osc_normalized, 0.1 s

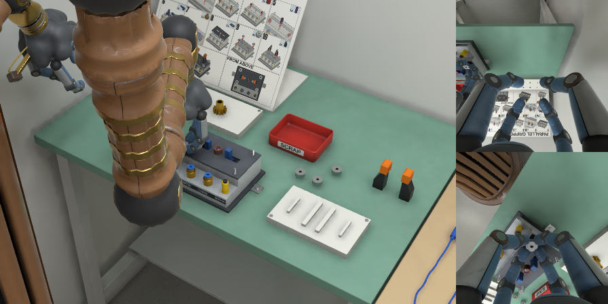R 476 73 81, 0 0 -100, 100 2 0, 18, tips 0 -19 177, 19 0 177, 0 18 177, -19 0 178. L 380 304 221, 46 6 -88, -72 61 -33, 50, tips 0 35 179, 35 0 179, 0 -35 179, -34 0 179. Base. Camera -348 -800 1102, 56 50 -66, 67 -74 0

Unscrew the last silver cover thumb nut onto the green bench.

[-0.004, 0.005, 0.001, 0.001, 0.001, 0.275, 0.97, 0.000, 0.000, 0.000, 0.000, 0.000, 0.000, 0.000, 0.000, 0.000, 0.000, 0.000, 0.000, 0.000, 0.000, 0.000, 0.000, 0.000, 0.000, 0.50, 0.000, 0.000, 0.000, 0.000, 0.000, 0.000, 0.000, 0.000, 0.000, 0.000, 0.000, 0.000, 0.000, 0.000, 0.000]
